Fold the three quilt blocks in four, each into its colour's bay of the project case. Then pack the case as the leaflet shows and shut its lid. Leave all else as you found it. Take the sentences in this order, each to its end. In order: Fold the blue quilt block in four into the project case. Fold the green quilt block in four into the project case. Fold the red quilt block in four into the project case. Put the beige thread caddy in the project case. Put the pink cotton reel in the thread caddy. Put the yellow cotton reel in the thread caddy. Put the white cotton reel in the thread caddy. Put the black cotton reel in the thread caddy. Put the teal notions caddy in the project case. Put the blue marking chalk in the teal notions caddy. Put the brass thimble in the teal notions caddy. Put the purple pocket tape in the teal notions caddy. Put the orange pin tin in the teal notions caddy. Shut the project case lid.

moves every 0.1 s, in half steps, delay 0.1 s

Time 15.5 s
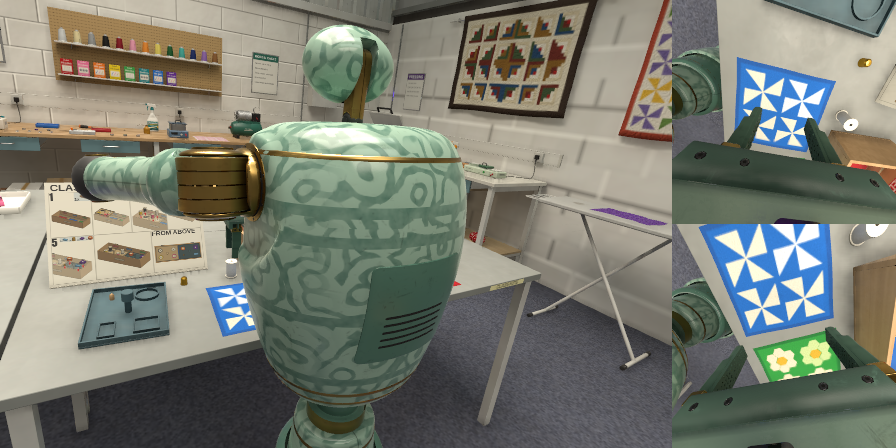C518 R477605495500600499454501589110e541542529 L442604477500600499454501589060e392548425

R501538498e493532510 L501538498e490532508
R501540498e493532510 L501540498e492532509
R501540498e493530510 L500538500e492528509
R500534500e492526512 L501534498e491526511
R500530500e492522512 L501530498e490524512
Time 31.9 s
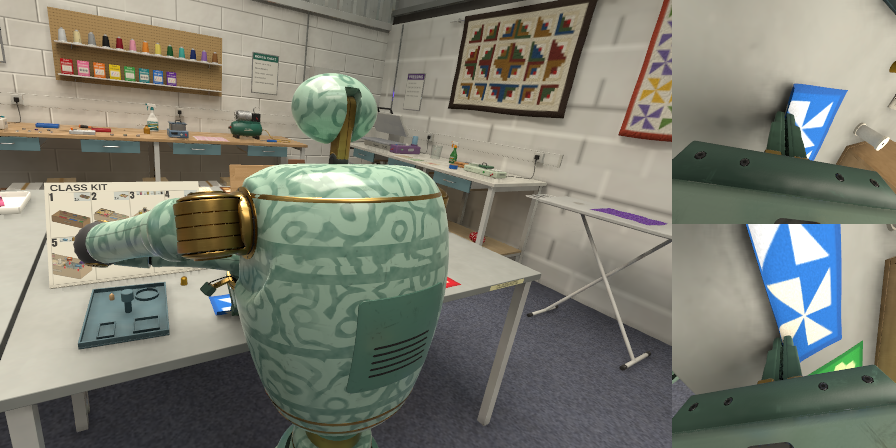C518 R482643486481591537459458581002e513554523 L447643468481591537458458580002e390582424

Re457438460
Re452434449
Re453434440
R502498501500500500514e452432438 L501498498502500501514
R501496498503500499509e474464464 L501496496502500501509
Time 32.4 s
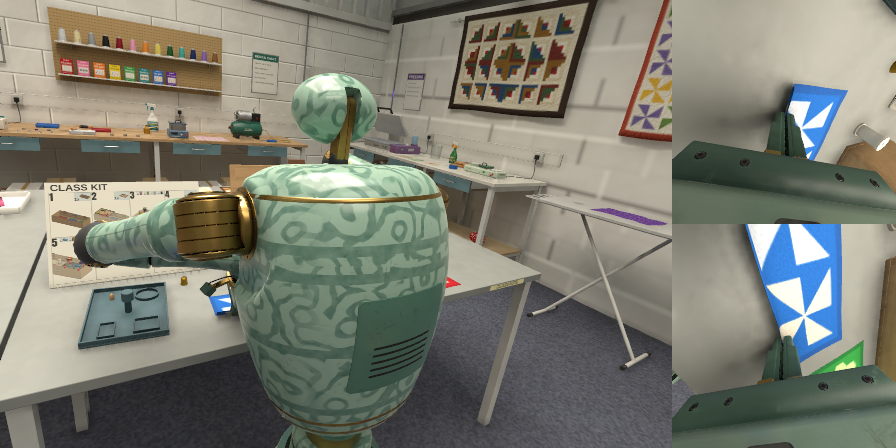C518 R482643486481591537459458581002e504540514 L447643468481591537458458580002e390582424

R504500491498500499500e485484478 L501496498
Re478472461 L501496498
R501498498e472462448
R501498498500500500521e472462441 L499500497500500500521
R502490497498500499500e480458444 L502492497498500499500
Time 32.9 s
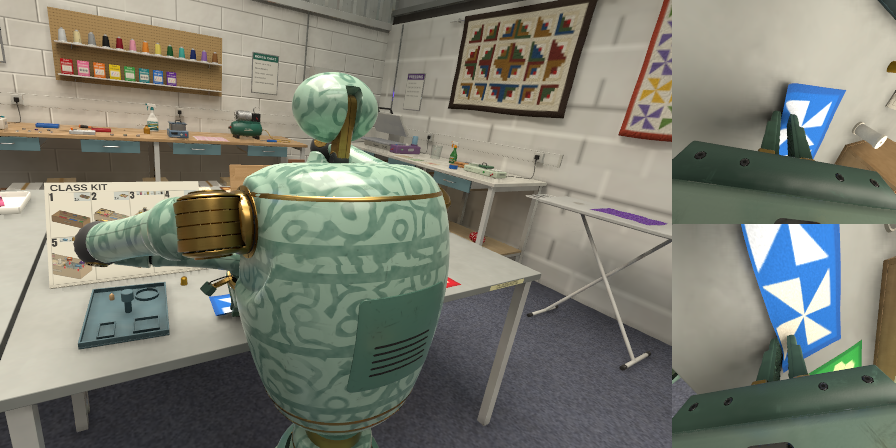C518 R482643486480590538459457580011e497531502 L447642467480591538458457580011e390582424

R505478492495502497522e494452455 L503478495497500498527
R504464493488506497500e522452495 L498464492490500493500
R502450501480512494504e562450548 L489450498482500491504
R496452509477518495500e575464568 L483450503479500491500
R494466513481522497500e565484562 L483460503482500491500
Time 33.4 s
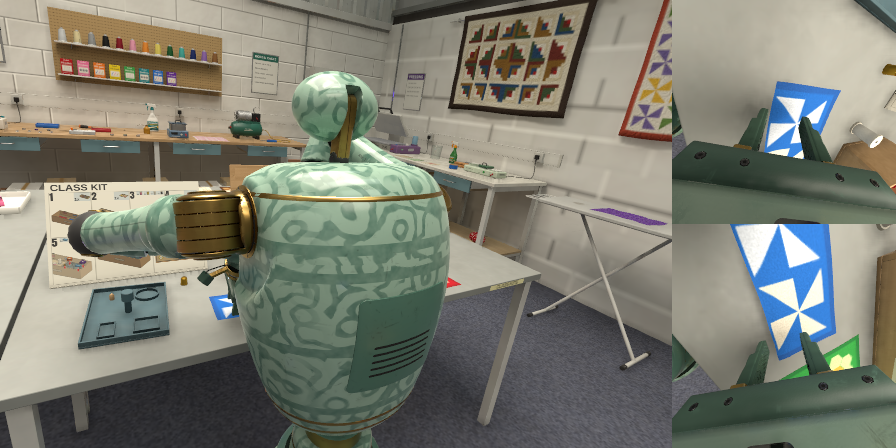C518 R483635485484594531462465585044e500518498 L446635466484594531456465583044e388575424

R492476509486526500500e544494543 L484468499488500492500
R491484506490530501500 L484476495492500495500
R489486510492532502500 L483480496494500498500
R489488510494532501504 L482482498494498498500
R489488510494532501500 L481482500495498497500
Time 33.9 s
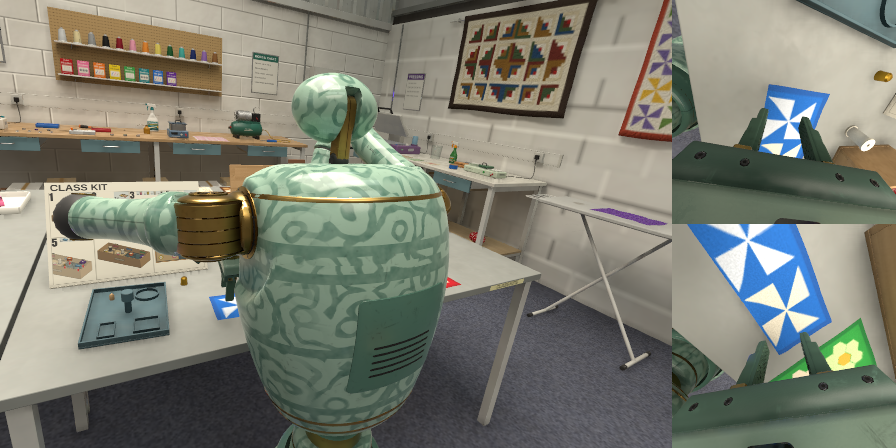C518 R480629488491597522484477596044e511515507 L442627466490597520455477586044e384567421

R488490507494532501500 L483482496495498497500
R488490507493532503500 L482484495495498497500
R487490506493532503500 L483484496495500497500
R485492505494532501500 L482486495494500498500
R483492503494532501500 L483486493494500498500
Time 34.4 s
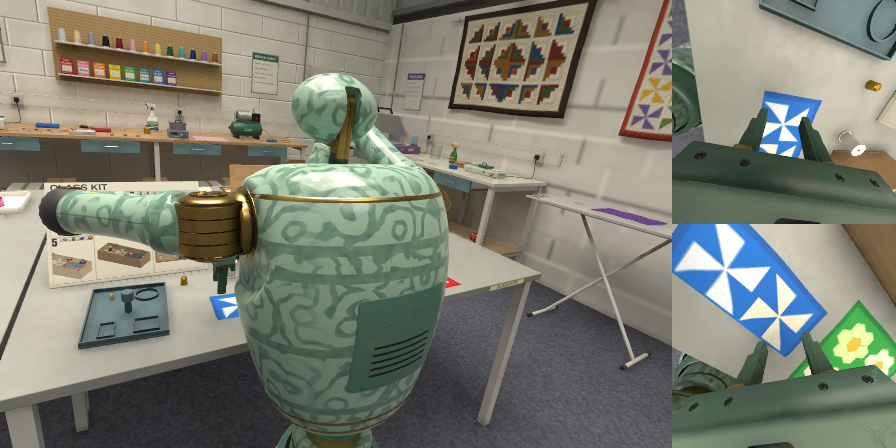C518 R477626490496598518514483598048e512514508 L437623466492598516453483587044e382563416

R483492503494532501503 L481488492495498497500
R483494503494532501500 L483488493495498497500
R482496502493532503500 L483488493
R478494500493532503497 L481490492496500499500
R479494498494532501500 L481492492494500498500
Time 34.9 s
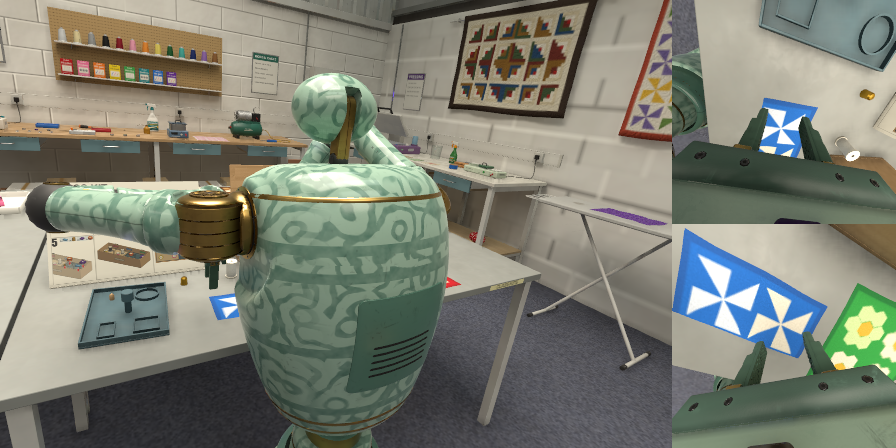C518 R472625491499599513543488590051e512514508 L432620464495599511452488587044e380560411

R479496498494530501500 L481492492495498497500
R477496499493530503500 L481492490495498497500
R475496498493532503500 L481494490495498497500
R474496495494532501500 L482494488494500498500
R474498495494532501504e496518509 L482496488494500498500
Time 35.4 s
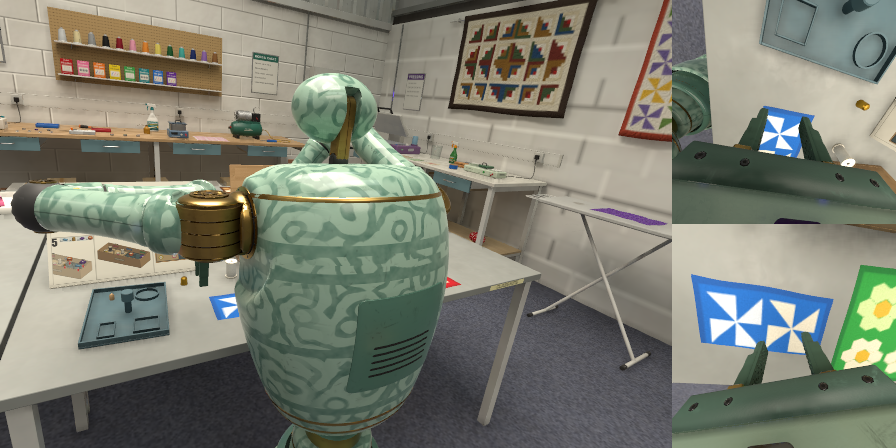C518 R466624491501600507567494574048e510516507 L426618462497600506451493587044e379559406

R473498497493532503500e501526520 L482496488495498497500
R473498497493532503500e501528520 L480496487495498497500
R476498496494528501500e497522512 L482496488
R482500495496520502500 L486498488497500498500
R488498497499512502500 L493500493
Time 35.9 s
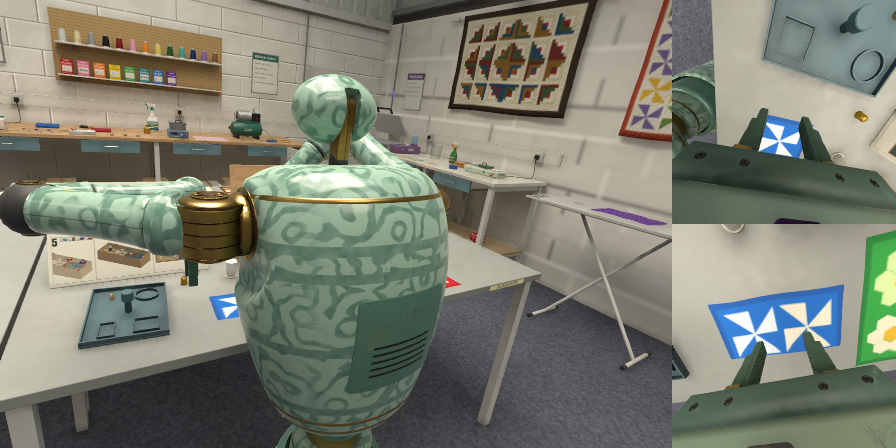C518 R459623490501600501586499552052e510521510 L421617458499600502450498587044e378558400

R497500498500506500503
hold
R502500501500500500495
R500498500
hold
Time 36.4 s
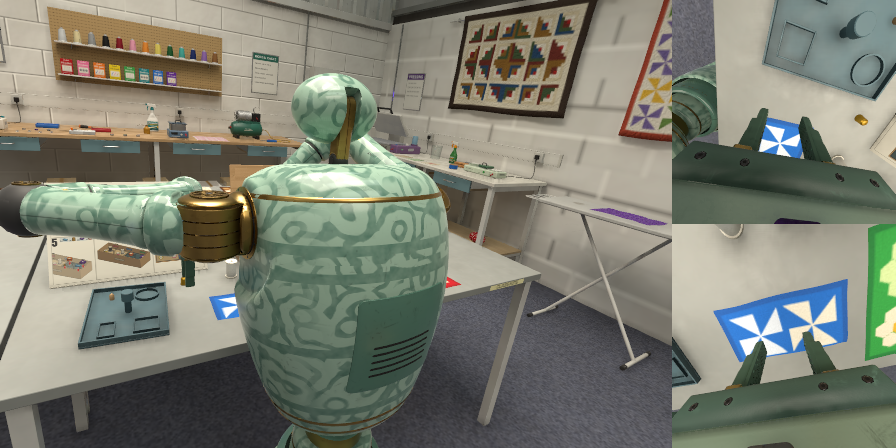C518 R458623490501600501589499546050e509522510 L420617458500600501450500587044e378558399

hold
R501504498
R502524497
R506546494499500502500e493540517
R506556494e492548519
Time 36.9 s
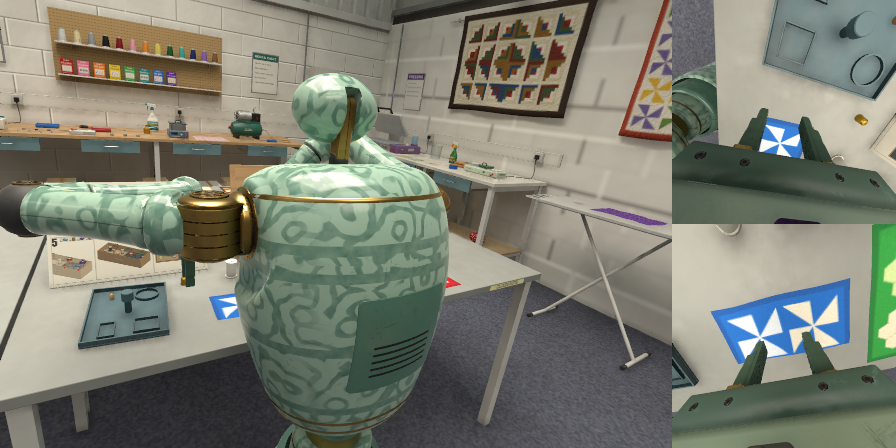C518 R458627489501600501589499547050e508523510 L420617458500600501450499587044e378558399

R506556494e493552517
R504556493e493556517
R504552493e496556517
R505534496
hold
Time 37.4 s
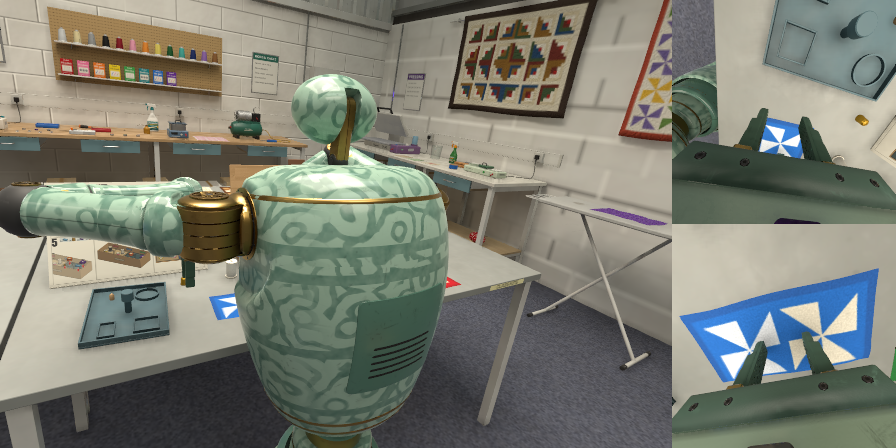C518 R459642488500600500589500546050e506538515 L420617458500600501450500587044e378558399

R501500498 L501498498
hold
hold
R500502500
R501504498
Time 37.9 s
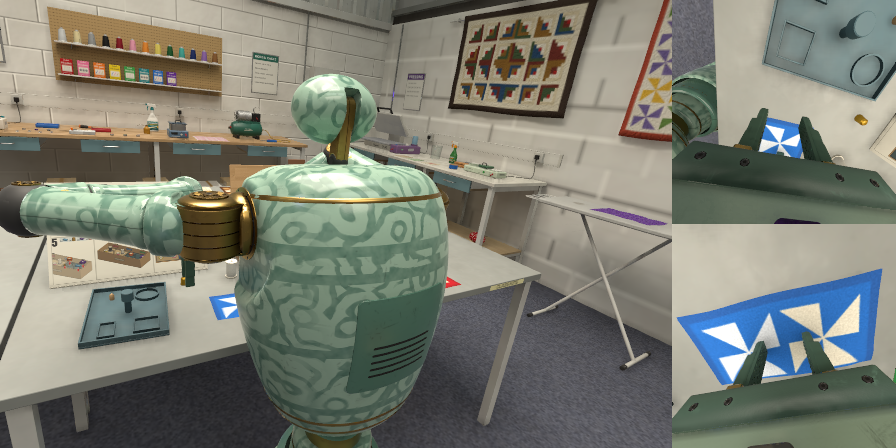C518 R459642488500600500589500547050e506539515 L420617458500600501450500587044e377558399

R501506498
R500506500
R500506500
R501506498
R501506498
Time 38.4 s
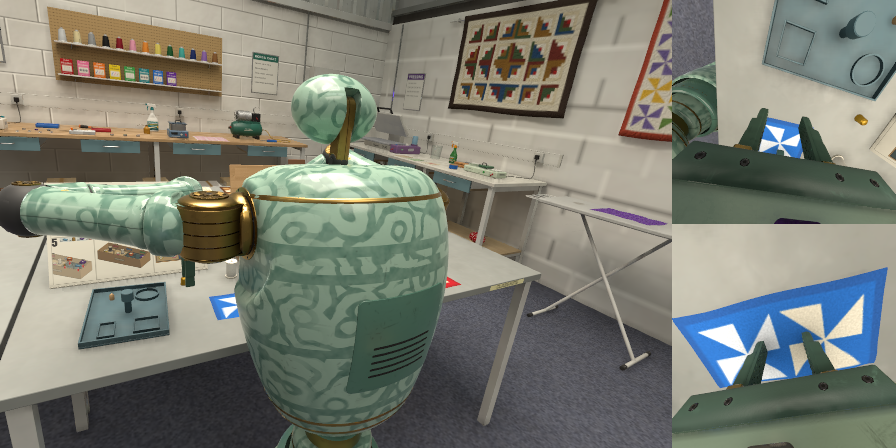C518 R459644488500600500589500547050e505540515 L420617458500600501450500587044e378558399

R500500500
hold
R500500500
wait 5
R501502498
R501504498
hold
R501504498500500500490
R501504498500500500490
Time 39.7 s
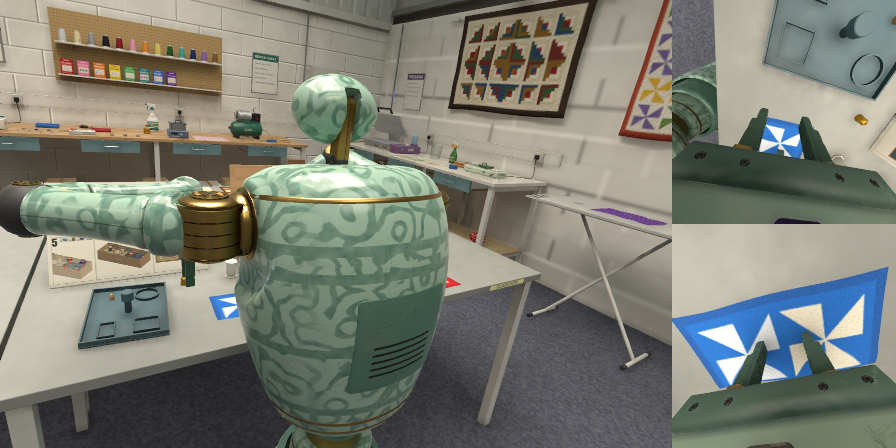C518 R459644488500600500589500546047e505540515 L420617458500600501450499587044e378558399

R503506499500500500504
hold
R502504501498500499490
R502504501498500499490
hold
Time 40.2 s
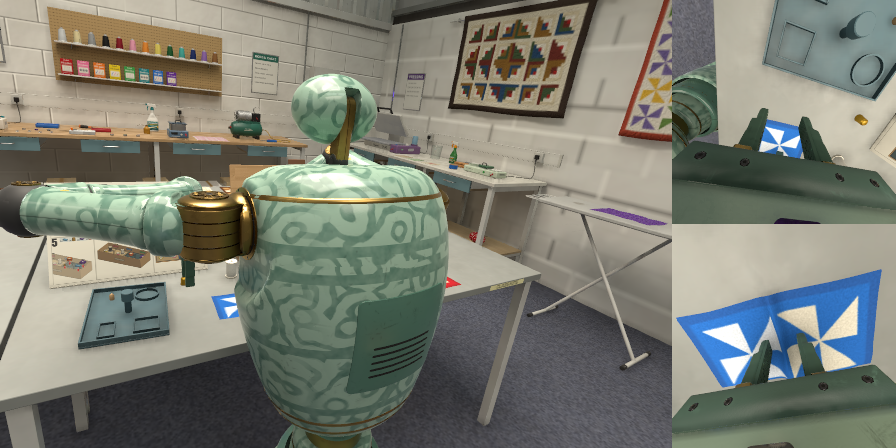C518 R459644488500600500589500546034e505541515 L420617458500600501450500587044e377558399

R501506498500500500503
R501506498500500500496
hold
hold
R501504498
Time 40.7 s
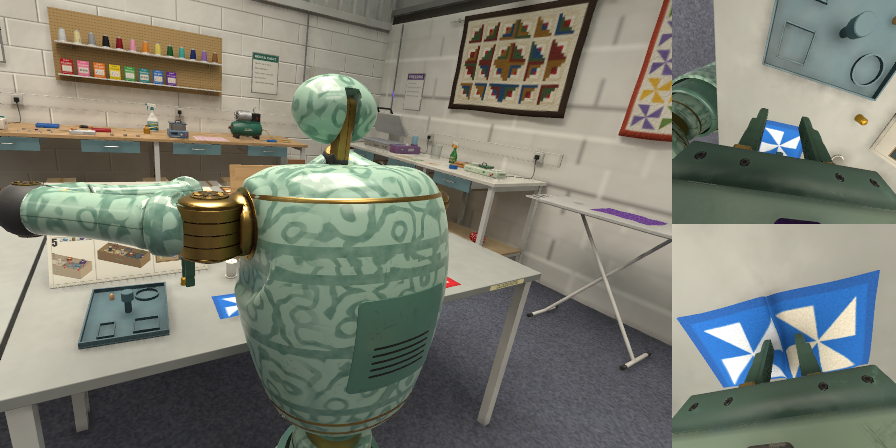C518 R459644488500600500589500546031e505541515 L420617458500600501450499587044e377558399

R501504498500500500492
hold
hold
R502506501
R502506501500500500494
hold
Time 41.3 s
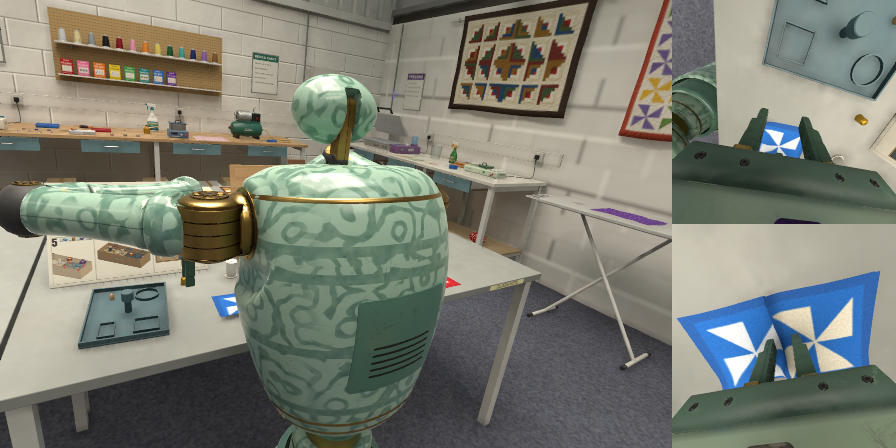C518 R459644488500600500589500546023e505541515 L420617458500600501450499587044e378558399

R501504498
hold
R500506500500500500493
hold
hold
R501504498
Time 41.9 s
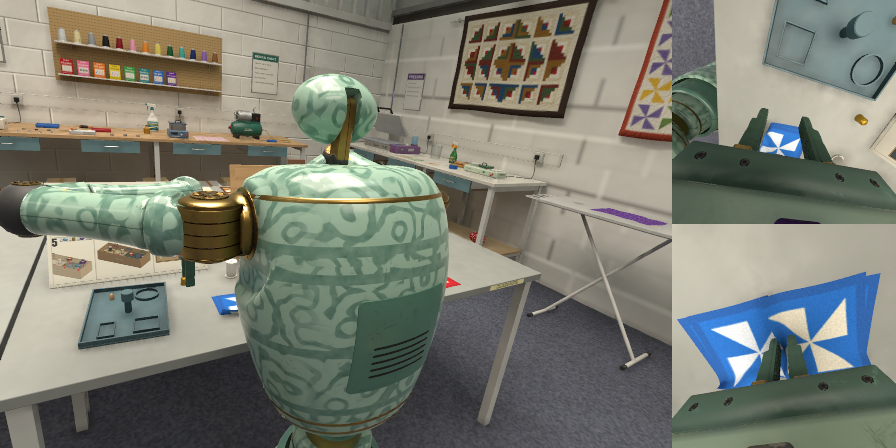C518 R459644488500600500589500546011e505541515 L420617458500600501450499587044e378558399

R501504498500500500496
hold
R500506500499500502503
hold
R500504500500500500495
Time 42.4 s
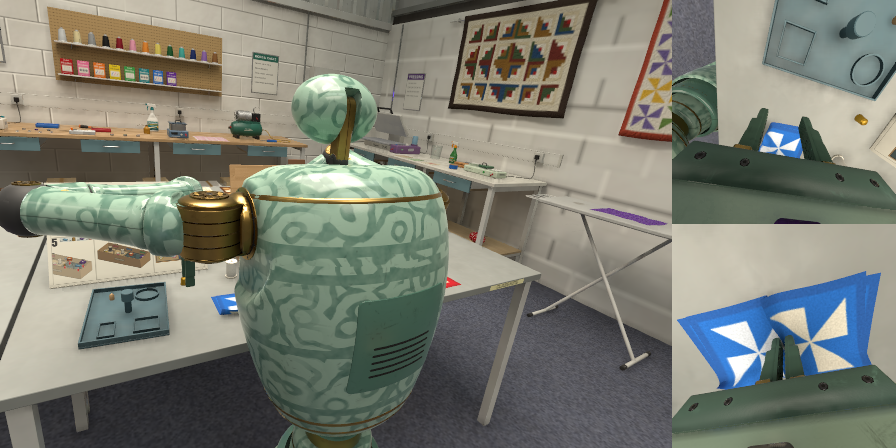C518 R459644488499600500589501546006e505541515 L420617458500600501450499587044e377558399

hold
hold
R503506499
hold
hold
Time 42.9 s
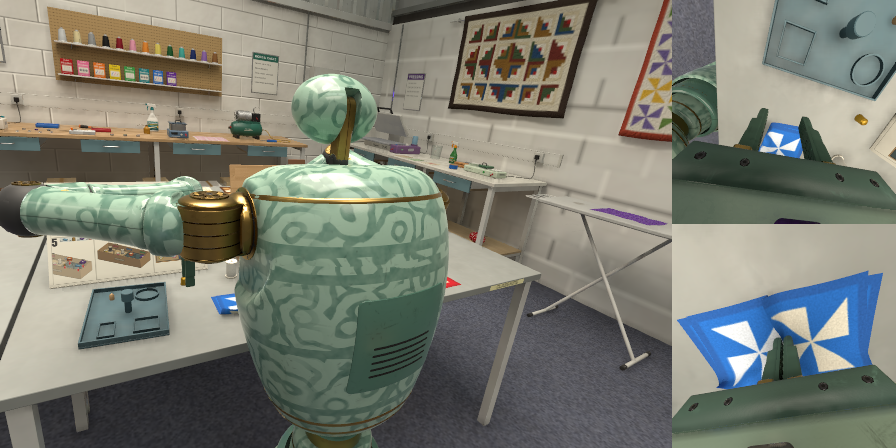C518 R459644488499600500589501546002e505540515 L420617458500600501450499587044e377558399

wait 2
R500498500
R502496501
R502490501
R501482498
R501478498
R501480498
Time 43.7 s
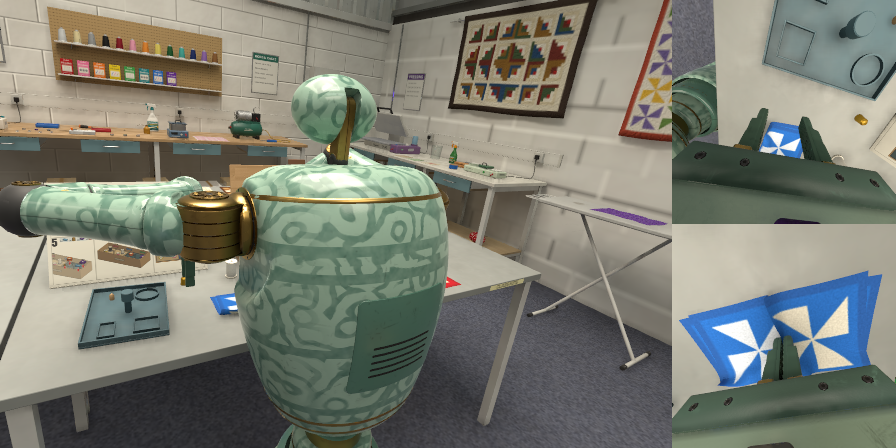C518 R459642488499600500589500546002e506539515 L420617458500600501450500587044e377558399

R501484498
R500488500
hold
hold
hold
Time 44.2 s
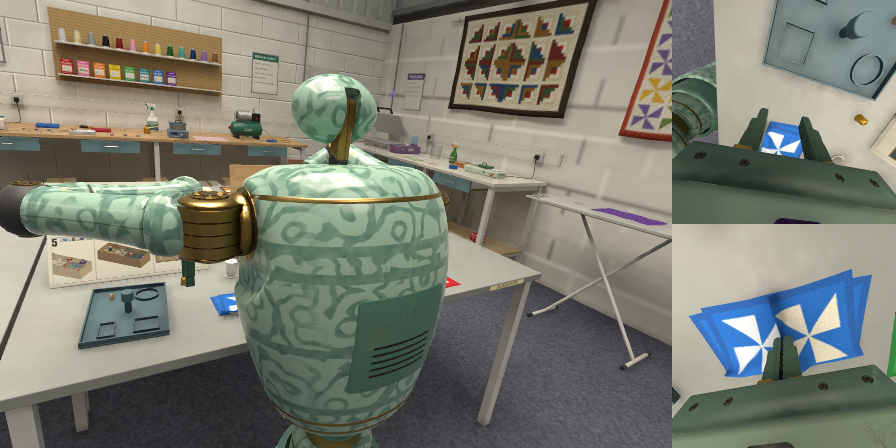C518 R459638488500600500589500546002e507536515 L420617458500600501450500587044e378558399

R503504495
R505510492
R505512492
R504512493
R505512492
R504510491
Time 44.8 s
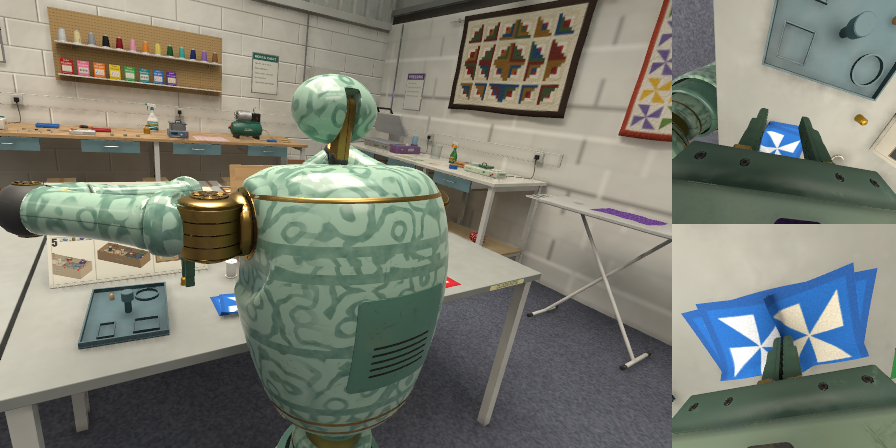C518 R460641486500600500589500546002e506538515 L420617458500600501450500587044e378558399

R502506494500498500500
hold
hold
hold
R501500498
R501502498
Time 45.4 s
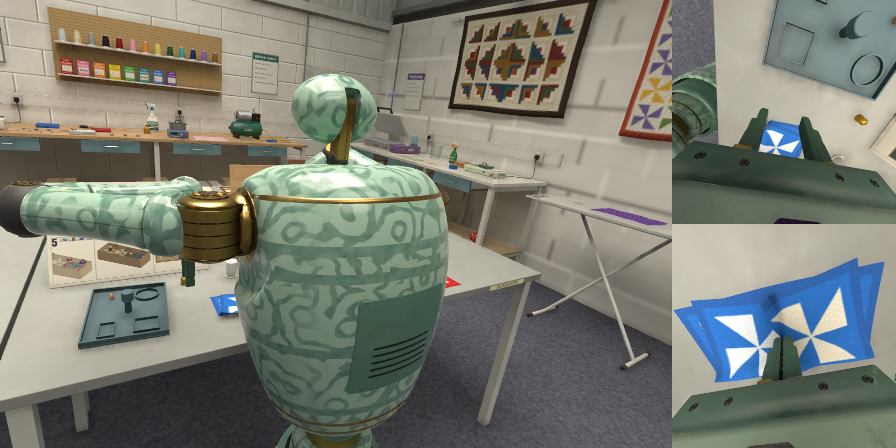C518 R460642485500600500588500547002e505539514 L420617458500600501450500587044e378558399

R501506498
R500506500
R500506500
R500506500e501514506
R500506500e506518509
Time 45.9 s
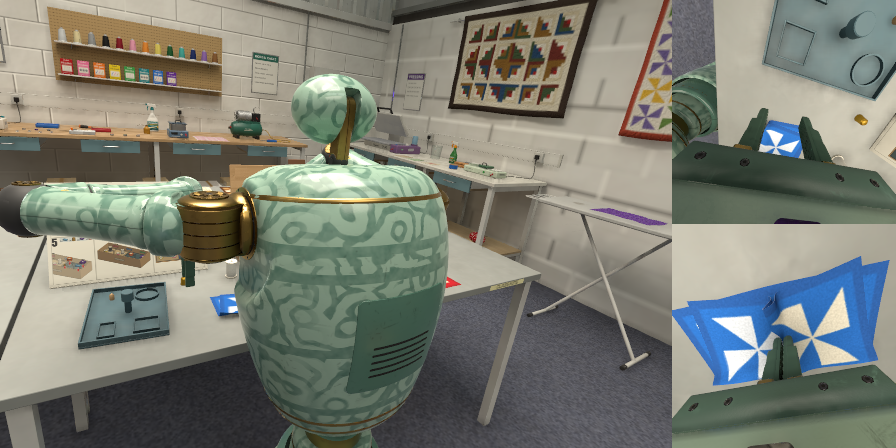C518 R460644485500600500588500547002e505540514 L420617458500600501450500587044e378558399

R500500500e498498499
hold
hold
hold
hold
